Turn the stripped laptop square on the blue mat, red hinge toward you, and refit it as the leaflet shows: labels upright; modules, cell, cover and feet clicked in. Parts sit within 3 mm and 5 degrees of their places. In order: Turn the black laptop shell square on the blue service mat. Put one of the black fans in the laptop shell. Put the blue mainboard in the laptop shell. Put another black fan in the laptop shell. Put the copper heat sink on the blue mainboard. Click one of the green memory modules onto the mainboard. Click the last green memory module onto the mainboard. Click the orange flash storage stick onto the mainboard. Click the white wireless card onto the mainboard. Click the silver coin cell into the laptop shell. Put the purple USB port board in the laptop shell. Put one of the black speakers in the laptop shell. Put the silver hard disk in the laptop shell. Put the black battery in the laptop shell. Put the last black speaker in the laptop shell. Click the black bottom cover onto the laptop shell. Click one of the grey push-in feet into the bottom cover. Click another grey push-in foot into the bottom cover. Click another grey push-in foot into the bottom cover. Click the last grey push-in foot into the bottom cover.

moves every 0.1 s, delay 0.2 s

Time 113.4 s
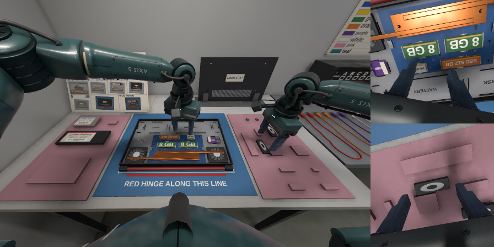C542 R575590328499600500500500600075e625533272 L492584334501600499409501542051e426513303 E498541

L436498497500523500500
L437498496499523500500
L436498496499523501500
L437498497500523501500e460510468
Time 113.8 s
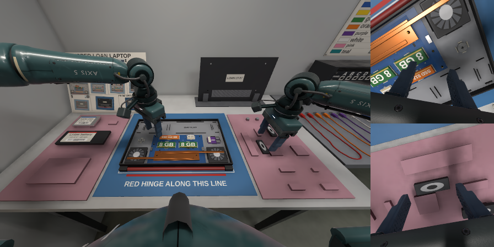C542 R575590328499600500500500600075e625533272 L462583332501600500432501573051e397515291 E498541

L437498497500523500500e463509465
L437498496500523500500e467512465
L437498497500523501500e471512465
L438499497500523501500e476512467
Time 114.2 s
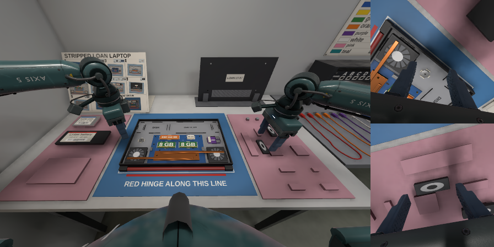C542 R575590328499600500500500600075e625533272 L438582331501600499456501590051e384518280 E498541

L441498497500522501500e480512469
L453498497500517500500e487509478
L468499498500512500500
L483500499500507501500
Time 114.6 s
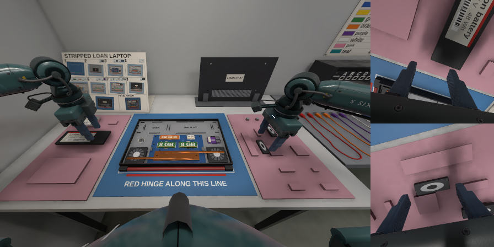C542 R575590328499600500500500600075e625533272 L412581329501600499488501599051e373524266 E498541

L494500500
hold
hold
hold
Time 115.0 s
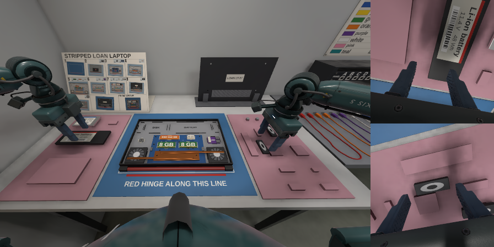C542 R575590328499600500500500600075e625533272 L403581328501600499500501600051e370526261 E498541

R500509500
R500518500
R500520500
R500515500
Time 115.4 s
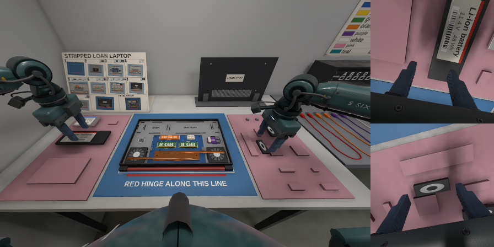C542 R575592328499600500500500600075e625533272 L403581328500600499500501600051e371526261 E498541

R500509500
hold
hold
R500500500
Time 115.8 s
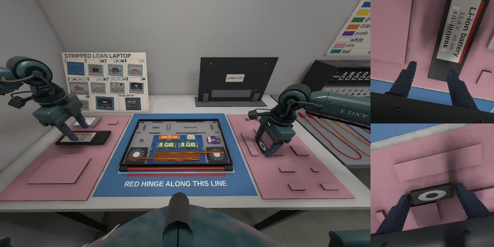C542 R575598328500600500500500600075e625535272 L403581328500600499500501600051e371526261 E498541

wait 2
R500500500500500500460
R500500500500500500460
R500500500500500500460
R500500500500500500460
R500500500500500500490
R500500500500500500490
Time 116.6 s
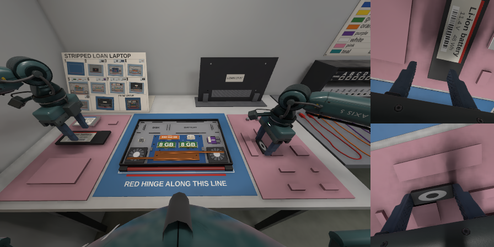C542 R575598328499600500500500600065e625535272 L403581328500600499500501600051e371526261 E498541

R500500500500500500490
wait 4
R500487500 L496501507500492500505
R497475502e498491502 L491503514500483500515
R482474512e490486516 L486505521500474500500
R467481522501500500500e479486532 L483506525500468500513
R456489530e471489541 L481506528500465500500
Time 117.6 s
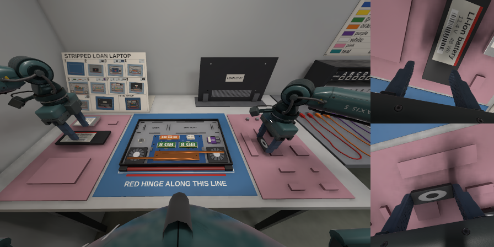C542 R574592329499600501500499600065e624533272 L401582331500600499488501599063e371525263 E498541

R452496532e465491543 L481506528500465500510
R450500533501500500500 L481506529500465500500
R451500533502500500500 L482506528500466500511
R451500532 L482505528501465501500
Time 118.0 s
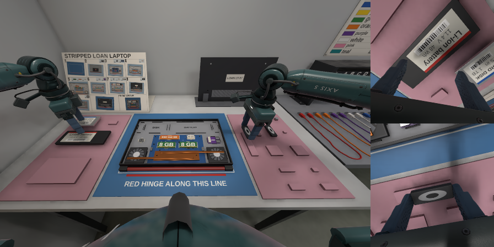C542 R557587340499600501500499600065e613528288 L394584343501600499442501581084e375525271 E498541

R455502530502500500500 L482505528501465501511
R470510520 L482506528500465500500
R486516510 L482506527500467500504
R497512504501500501500 L486504521500475501500
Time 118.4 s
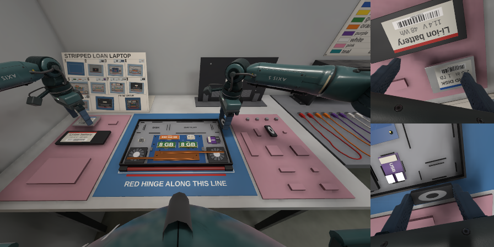C542 R537587353500600502500498600065e594527303 L386587355501600499409501542104e382526281 E498541

R499505501 L490502515501482501500
R500501500 L495501507501491500500
L498500503500496500500
hold
